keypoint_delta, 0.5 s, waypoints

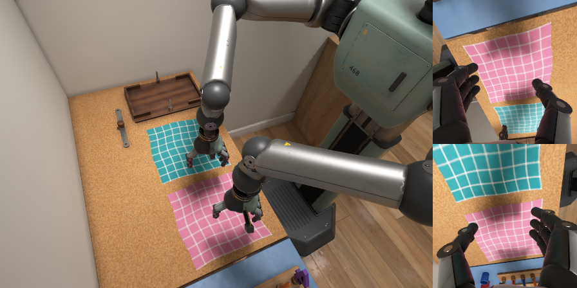R 20 765 479, 0 100 1, 96 0 28, 95, tips 0 -59 145, 23 54 146, 0 54 146, -23 54 146. L 111 751 290, 0 100 1, -99 0 -11, 97, tips 0 60 145, 23 -55 147, 0 -55 147, -23 -55 147. Base. Camera 903, 6 81 59, 100 -7 0

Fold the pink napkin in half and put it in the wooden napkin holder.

R503533454516501490481501510t500508500i500495500m500495500r500495500 L499544451521500470478501527t500493500i500506500m500506500r500506500 B500500500
